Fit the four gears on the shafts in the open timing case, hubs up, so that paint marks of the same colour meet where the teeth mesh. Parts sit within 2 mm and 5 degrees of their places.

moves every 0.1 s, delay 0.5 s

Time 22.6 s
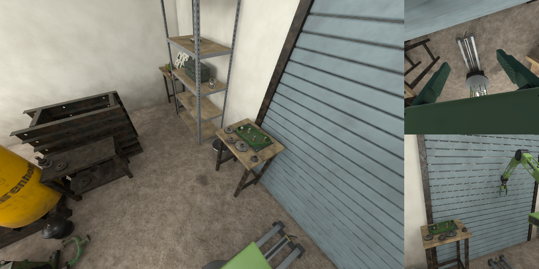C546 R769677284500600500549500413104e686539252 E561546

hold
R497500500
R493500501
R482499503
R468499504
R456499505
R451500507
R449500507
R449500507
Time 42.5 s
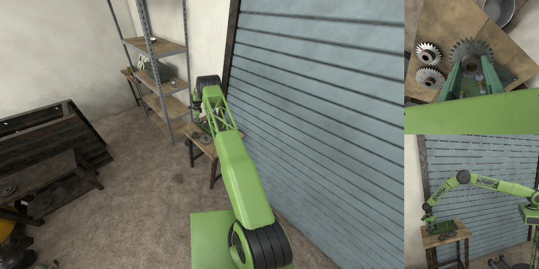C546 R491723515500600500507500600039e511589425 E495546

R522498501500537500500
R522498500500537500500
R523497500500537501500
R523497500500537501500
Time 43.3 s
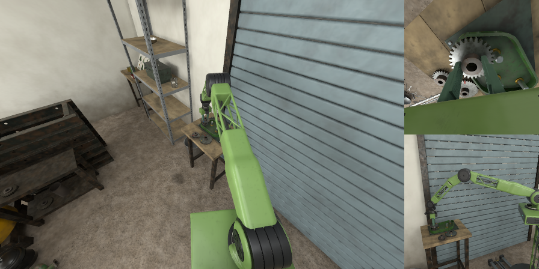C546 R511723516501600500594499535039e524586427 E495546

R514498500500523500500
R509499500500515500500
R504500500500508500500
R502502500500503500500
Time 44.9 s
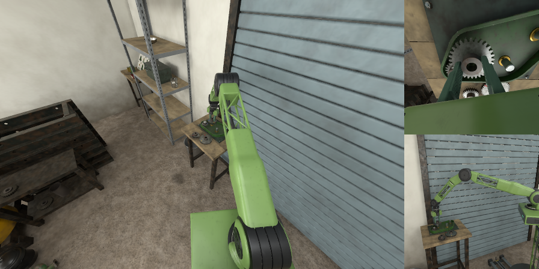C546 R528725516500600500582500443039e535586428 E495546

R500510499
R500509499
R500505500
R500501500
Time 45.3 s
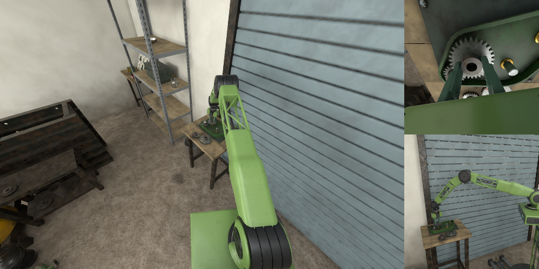C546 R528730516500600500582500443039e535590429 E495546

hold
R500498500
hold
hold
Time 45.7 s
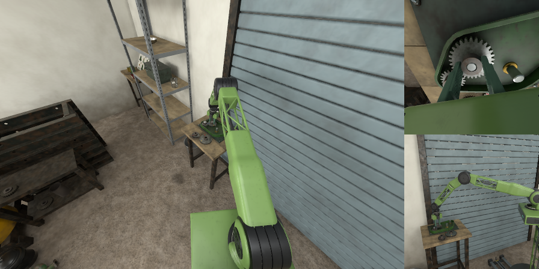C546 R528735516500600500582500443039e535594430 E495546

R500500499500501500514
R500501499500501500512
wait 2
R500500500
hold
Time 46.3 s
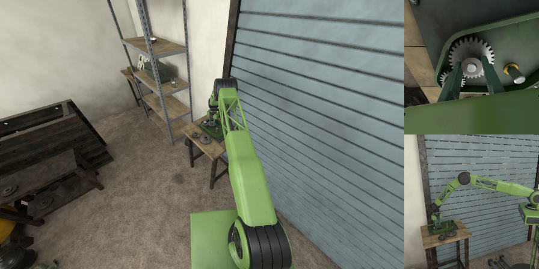C546 R528736516500600500582500443039e535595431 E495546

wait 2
R500493500
R500485500500499500500
R499479497500497500500
R497480492500495500509
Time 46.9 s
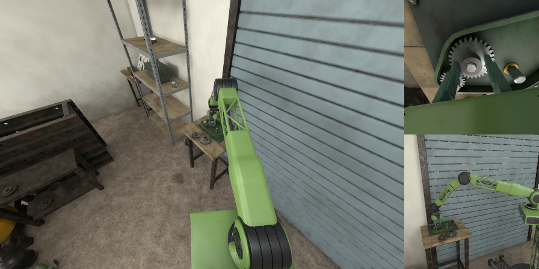C546 R528736516500600500582500443051e535595431 E495546

R492487479500486500500
R487495466500477500500
R484499455500471500500
R483500450499467500500
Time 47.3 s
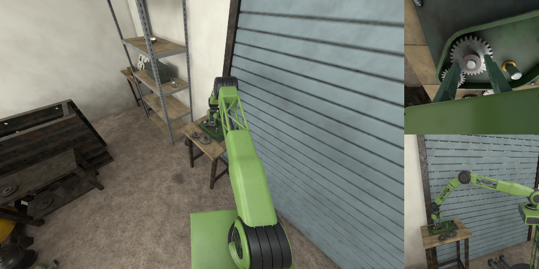C546 R528732516500600500583500444051e535592430 E495546

R482500447499465500500
R481500447500465500500
R482499449500466499500
R484499453499469499500
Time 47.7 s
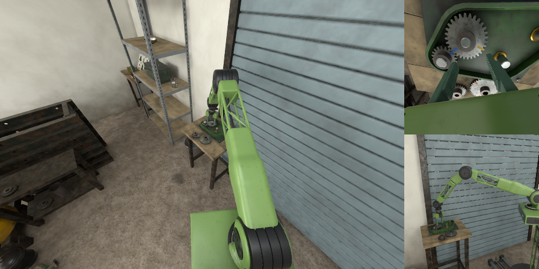C546 R524727505500600501594500467060e532581427 E495546

R487500463499475500500
R491502474499482500500
R495507486499490500500
R497513494500496500500
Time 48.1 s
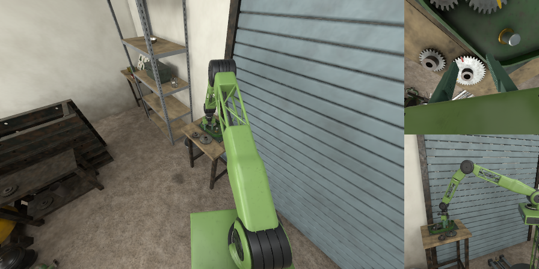C546 R516727482500600501598500518060e526568421 E495546

R499513498
R500508499
hold
hold
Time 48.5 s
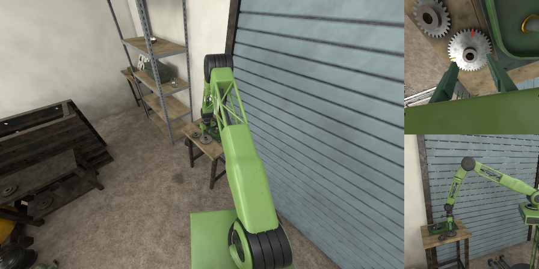C546 R511728468500600500586500550060e520561417 E495546

hold
R500503500499500500490
R500507501
R500514501
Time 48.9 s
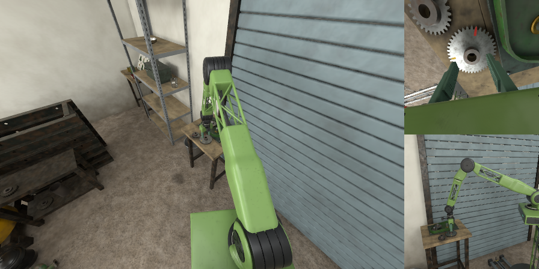C546 R510732467500600501585500552060e519564418 E495546

R500519500
R500519500
R500516500
R500510500
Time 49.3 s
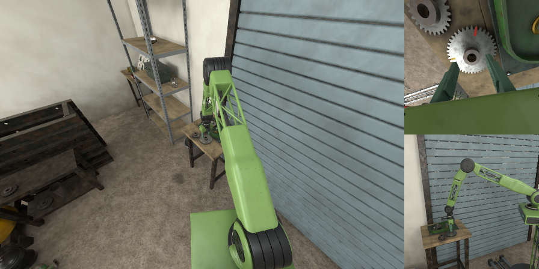C546 R510733467500600500585500552052e519565418 E495546

R500505500
hold
R500500500500500500460
R500500500500500500460
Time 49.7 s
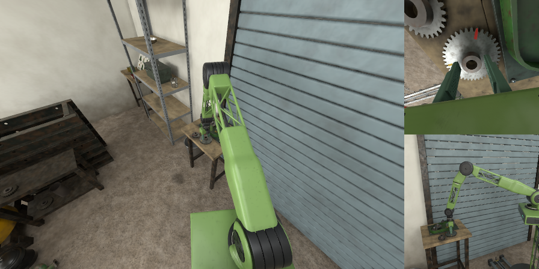C546 R510741467500600500585500552050e519571421 E495546

R500500500500500500460
R500500500500500500490
R500500500500500500490
R500500500500500500490
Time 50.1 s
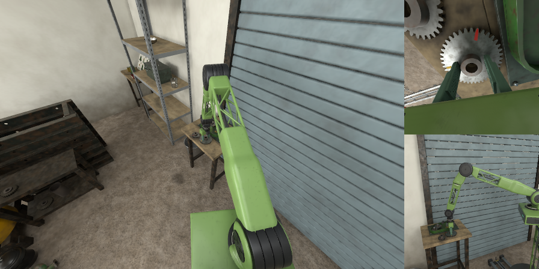C546 R511743467500600500585500552049e519573422 E495546

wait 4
R500499500
R500498500
R500494500
R500488500
R500481500
R500476500
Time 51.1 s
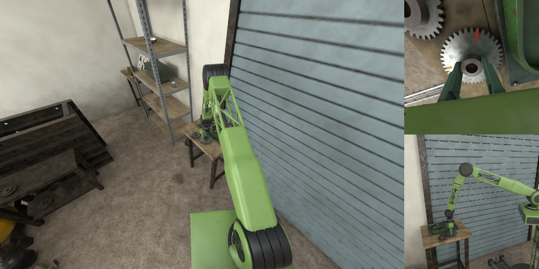C546 R511743467500600500585500552039e519573422 E495546

R501471501500501500500
R502472502500503500500
R504473504501507500500
R506477506500511500500
R509479508500515500500
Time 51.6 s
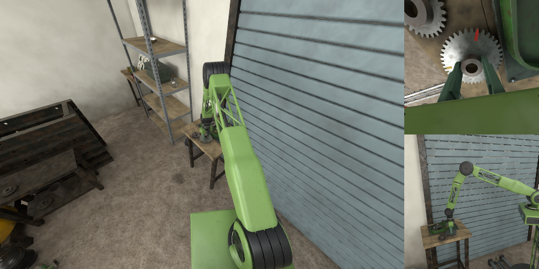C546 R511738467500600500585500552039e519570421 E495546

R510483509500517500500
R511489509500518500500
R511494510500518500500
R511496509500518500500
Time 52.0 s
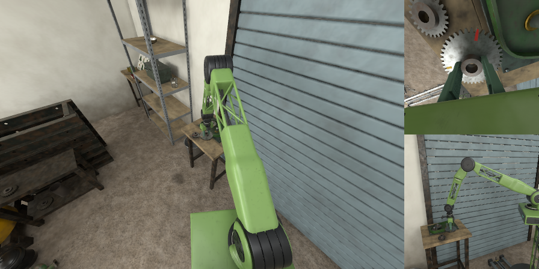C546 R512728468500600500589500545039e520562417 E495546

R510496510501518500500
R510496510501518500500
R511496509500518500500
R511496509500518500500
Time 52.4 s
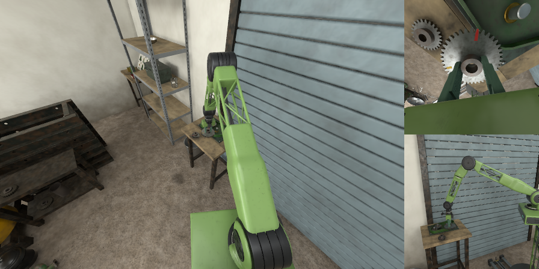C546 R516724472500600500598500520039e524559416 E495546

R511496509500517500500
R510496509500517500500
R510495510500518500500
R510495510500518500500
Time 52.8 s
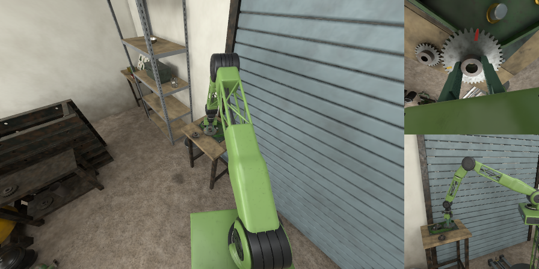C546 R521724476500600500600500492039e528560418 E495546

R511496509500518500500
R511496509501518500500
R511496510501518500500
R510495509500518500500
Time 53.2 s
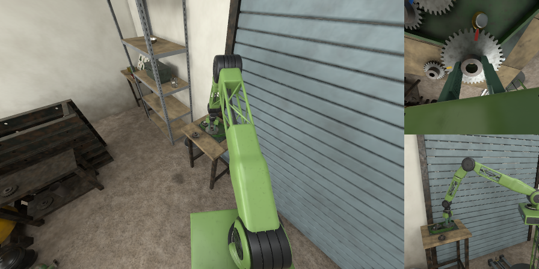C546 R525724480500600500594500466039e531562419 E495546

R510496509500518500500
R511496509500518500500
R511496509500517500500
R510496509500516500500
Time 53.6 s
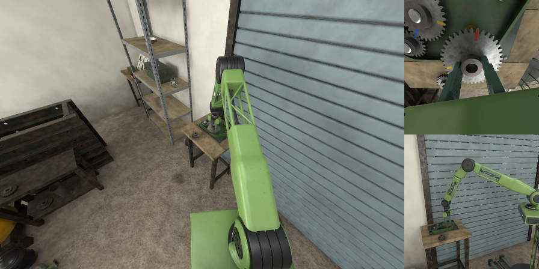C546 R530724484500600500581500441039e535564420 E495546

R508495508501515500500
R506495505501511500500
R504496503500507500500
R502498502
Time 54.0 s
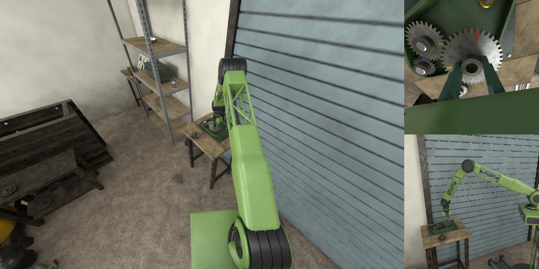C546 R535724489500600500561500421039e538566421 E495546

R501499501500501500500
R500498500
R500497499
hold
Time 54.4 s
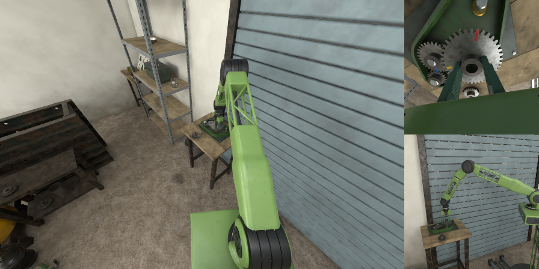C546 R538724492500600500545500410039e541568422 E495546

hold
R500496500
hold
hold
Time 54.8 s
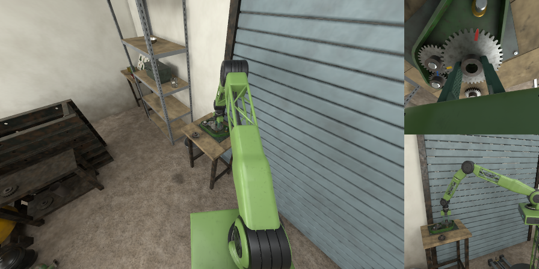C546 R538725492500600500543500410039e541569422 E495546

R501496500
R501498500
R501502499
R500505499
R500507499
R500508500
R500508500
R500508500
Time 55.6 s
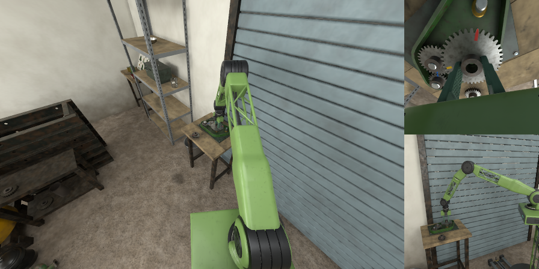C546 R539725492500600500543500410039e541570423 E495546

R500508500
R500508500
R500504500
R500500500
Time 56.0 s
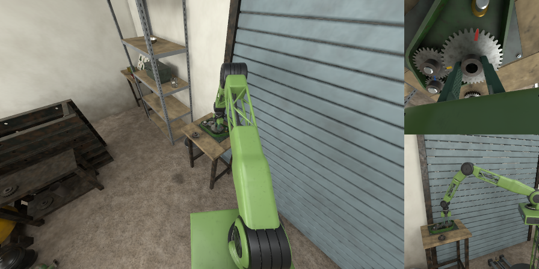C546 R539730492500600500543500410039e541573424 E495546

hold
hold
R500501500500501500515
R500501500500501500507
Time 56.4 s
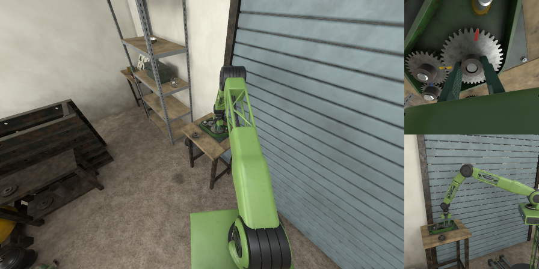C546 R539736492500600500543500410039e541578426 E495546

R500501499500500500500
hold
hold
hold
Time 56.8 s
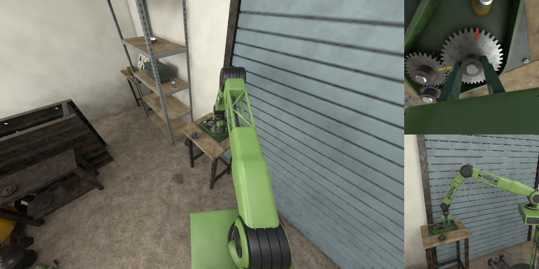C546 R539737492500600500543500410039e541578426 E495546

R500493500
R499485500
R494478499500497500500
R486477497500493500514
R472485494500487500500
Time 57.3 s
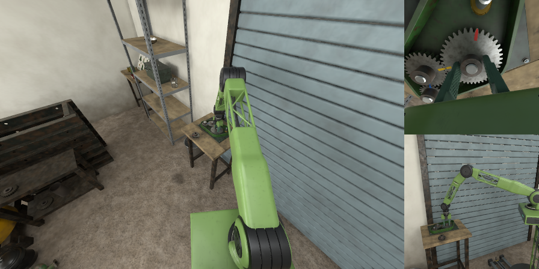C546 R539737492500600500542500409046e541579426 E495546

R459494491500481500500
R450500490500477500500
R447500489500475500500
R446500489500474500500
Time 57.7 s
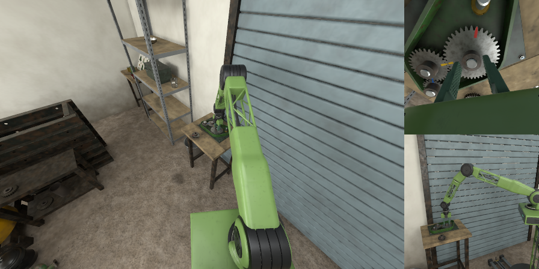C546 R538731492500600500544500410046e541574425 E495546

R446500489500475500500
R449500489500476500500
R454500490500478500500
R463500493499483500500
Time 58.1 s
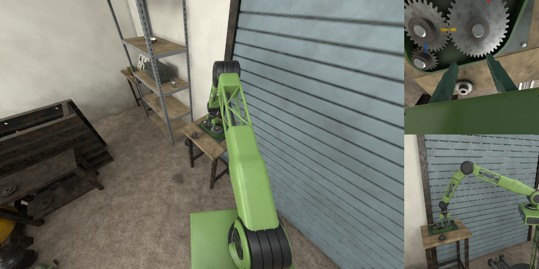C546 R522727489500600500566500425060e529570422 E495546

R474501495499488500500
R486507497500493500500
R494513498
R498513500500499501500
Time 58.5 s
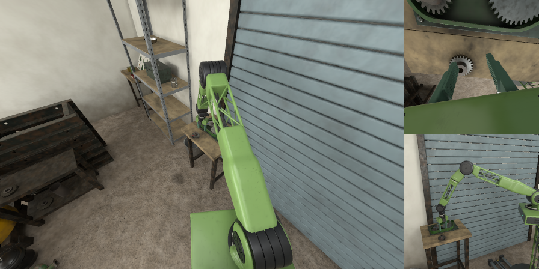C546 R498727484500600501589500455060e513569419 E495546

R500508500
R500503500500500500500
hold
hold
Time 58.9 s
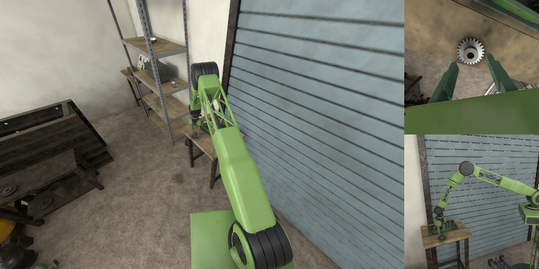C546 R486728481501600500596499473060e504571418 E495546

hold
R500505500
R500511500
R500518500
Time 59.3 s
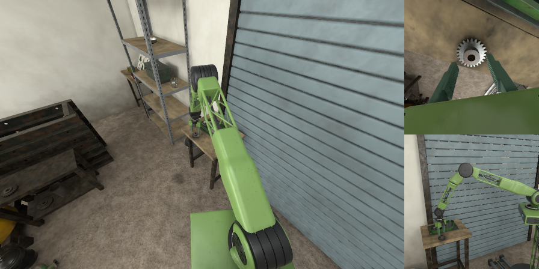C546 R486732481500600500597500474060e504574419 E495546

R500521500
R500516500
R500509500
hold
